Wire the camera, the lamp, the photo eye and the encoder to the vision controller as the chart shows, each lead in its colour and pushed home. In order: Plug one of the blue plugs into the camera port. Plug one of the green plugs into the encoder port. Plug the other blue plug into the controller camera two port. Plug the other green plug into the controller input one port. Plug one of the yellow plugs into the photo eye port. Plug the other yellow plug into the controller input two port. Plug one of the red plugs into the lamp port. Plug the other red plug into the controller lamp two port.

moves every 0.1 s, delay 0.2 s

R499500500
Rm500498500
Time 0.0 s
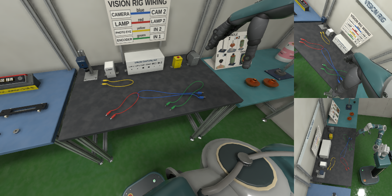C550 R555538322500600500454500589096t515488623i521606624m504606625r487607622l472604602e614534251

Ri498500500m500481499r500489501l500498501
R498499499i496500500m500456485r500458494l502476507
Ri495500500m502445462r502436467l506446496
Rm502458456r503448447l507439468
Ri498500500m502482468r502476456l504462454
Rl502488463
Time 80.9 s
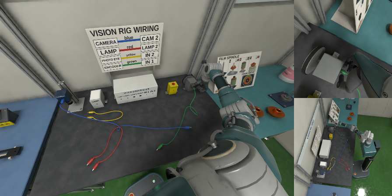C551 R588647394441580508580557515014t518527607i517567607m506544573r490541564l478540557e587592302

R512465476
R507465472l501499501
R503468470r500499501
R500472468
R497476467499502499500
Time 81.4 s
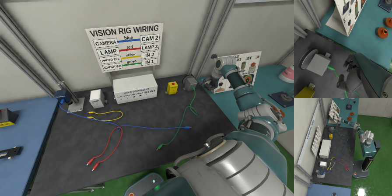C551 R594632385442581509581557516014t518527606i517567607m506544574r490541565l479539559e597586293

R495481465499505498500
R492484463499507497500
R489486461498508497500
R486488460498508497500e504510475
R483489459499509497500e508502473
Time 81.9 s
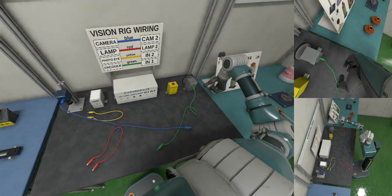C551 R592621367446583512584554509014t518527606i517567607m506544574r490540566l479539559e603589280

R480491458499509497500e511494472
R478494458499508497500e512488472
R479497462498507497500e511485476
R483499469498506498500e507491482
R489500480
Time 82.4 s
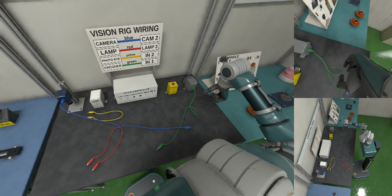C550 R583617347453586519587548495014t518527606i517567607m506544574r490540566l479539559e607589266

R494500491
hold
R499500500500500500500
hold
R499500499
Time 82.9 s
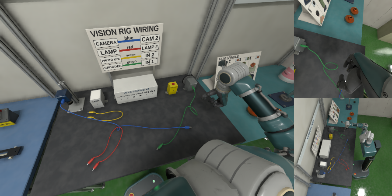C550 R579617340455587520588547491014t518527606i517567607m506544574r490540566l479539559e609588260

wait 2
R498502499499498499500
R498503500499497498500
R497505500499495497500
R497506500499494496500e500500503
R496507500498492496500
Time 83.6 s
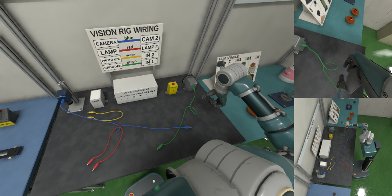C550 R579618340456588518589546493014t518527606i517567607m506544574r490540566l479539559e609587261

R496508501497491495500e499501506
R496510501497489494500
R495511500496488493500e498501506
R495512499496487492500e498501507
R495513499496485492500e498501508
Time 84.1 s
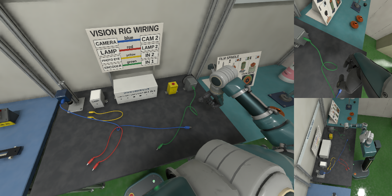C551 R577623341462592506593537507014t518527606i517567607m506544574r490540566l479539559e609586263

R496514499495483491500e499499508
R496514499494482490500e498499510
R496515499493481489500e498498510
R497515498493480488500e498498510
R498515498492479487500e499497510
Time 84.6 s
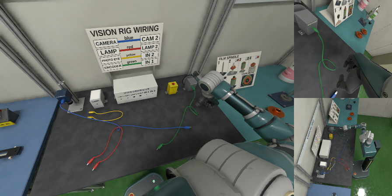C551 R576630340479597488592524531014t518527606i517567607m506544574r490540566l479539559e608586268

R499515497491477486500e498498510
R501514497490476485500e498497510
R502514496490475484500e499496510
R503513496489474483500e499496510
R505512496487474482500e498495510
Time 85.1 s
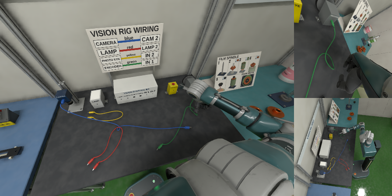C551 R578638338512594470577510563014t518527606i517567607m506544574r490540566l479539559e607585274

R507510497486473481500e498494510
R508509497486472480500e499493510
R509507497485472479500e499493510
R510505497484472477500e499492510
R511502497483472475500
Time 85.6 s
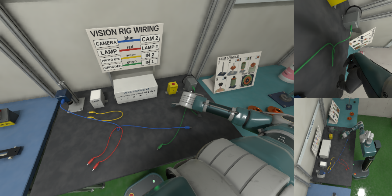C551 R583643337559574466541509591014t518527606i517567607m506544574r490540566l479539559e607581280

R512500497482472474500
R513498498481472473500
R514496499480473471500
R513494499480473469500e499487508
R512492499480474468500
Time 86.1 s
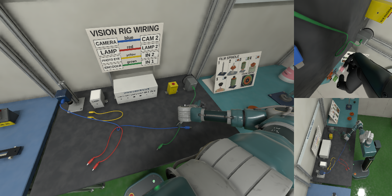C551 R591642337595528489501532595014t518527606i517567607m506544574r490540566l479539559e606576285

R511490500480474467500e500483508
R508490501480474467500
R504488506481472469500e500477509
R498489510482471472500
R492490517484468478500
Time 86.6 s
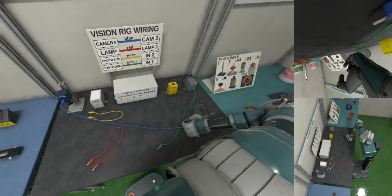C551 R596636340590475536489568573014t518527606i517567607m506544574r490540566l479539559e606570289

R486493520483467484500
R483495518482468490500
R483498512482471495500e498455500
R486500503482474499500e507462481
R491500494481478500500e509464473
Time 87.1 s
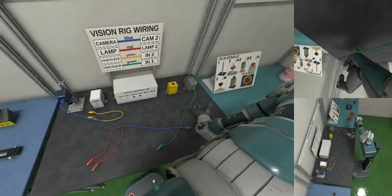C551 R589632351544472585481590539014t518527606i517567607m506544574r490540566l479539559e605552293

R494504484478479500500e507463472
R495507477478482500500e505468473
R495508475478484501500e504474475
R492510475478485502500e503480476
R488511477479487504500e503487480
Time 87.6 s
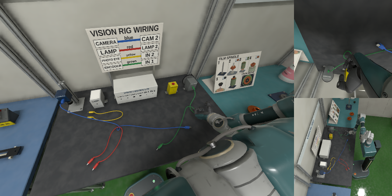C550 R583635346510505599474597498014t518527606i517567607m506544574r490540566l479539559e607534282

R482511482480487505500
R475508489481487507500
R467507496482487509500
R459504503482487511500
R452500508483488513500
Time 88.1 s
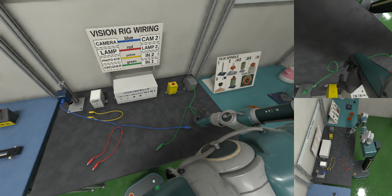C550 R574641336484539591471586458014t518527606i517567607m506544574r490540566l479539559e608527274

R448496510483489513500
R447493510483490512500
R450491509482492510500e500529518
R454489509481494507500
R460487508482495503500e496532520
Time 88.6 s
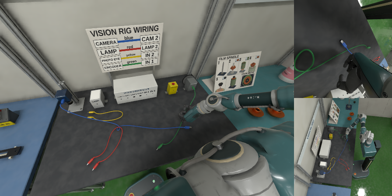C551 R548641339457558569466561428014t518527606i517567607m506544574r490540566l479539559e609536279

R466487507482497499500
R472485508484499496500
R479486507485501492500
R485487505486502488500
R491488504487503486500
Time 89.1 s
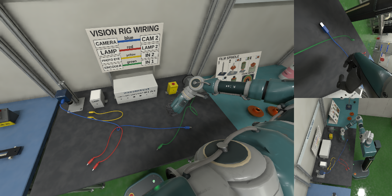C551 R531635343454576545470535411014t518527606i517567607m506544574r490540566l479539559e607551289

R497489501489504484500
R502491497490504481500e487511518
R507494493490503480500
R512497488490501479500
R518502480489500477500e490504512
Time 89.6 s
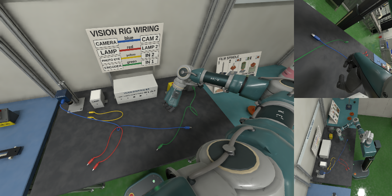C551 R530631344480594529473523407014t518527606i517567607m506544574r490540566l479539559e600562300

R522503476490498477500
R523504475491497479500e495499506
R522504476491497482500
R520503478492497485500
R519502480493496487500e499498502
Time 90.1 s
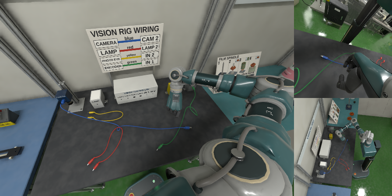C551 R542632333517598512482515403014t518527606i517567607m506544574r490540566l479539559e596564305

R517501482493496488500
R516499484494497489500
R514499485495498490500e499498501
R513499488496498491500
R510498490496498493500
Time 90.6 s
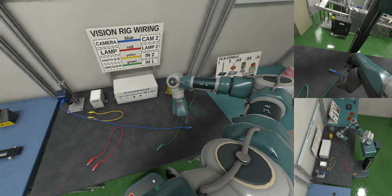C551 R552632323538592501491505401014t518527606i517567607m506544574r490540566l479539559e595563306

R508498491497498494500
R507498492498499495500
R505499494498499496500
R503499496499499497500
R501499497
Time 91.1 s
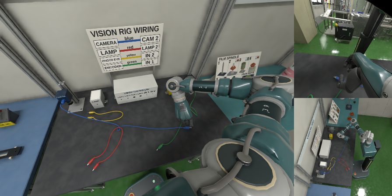C551 R557632319548588498494501400014t518527606i517567607m506544574r490540566l479539559e595563306

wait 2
R500500499
hold
Ri500500501
Rt500496506i498505508
Rt500485515i497518516
Rt500472517i498531515
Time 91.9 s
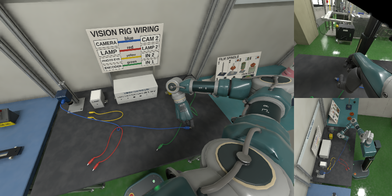C551 R558632319550587498495500400014t518527606i517567608m506544574r490540566l479539559e595563306

Rt498468511i500531507
Rt499477503
Rt498489499
Rt499495499
Ri500501500
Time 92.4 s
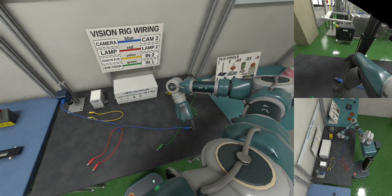C551 R558632319550587498495500400066t516493624i515604624m506544574r490540566l479539559e595563306

Rt499507501i500497501
R500503499t500511501i500491501
R500508499t500512501i500488501
R499512499t500511500i500488500e497500504
R499514499t500511500i500488500
R499514499500500500500t500512500i500487500
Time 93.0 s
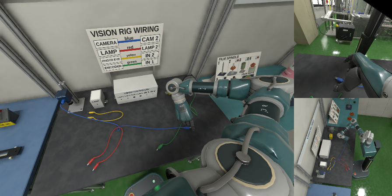C551 R558634319550587498495500400054t515500625i515594625m506544574r490540566l479539559e595563306

R500515499t500512500i500487500
R500515499t500511500i500488500
R500515498t500509500i500488500
R499515498500500500500t500509500i500489500
R498514498t500509500i500495500
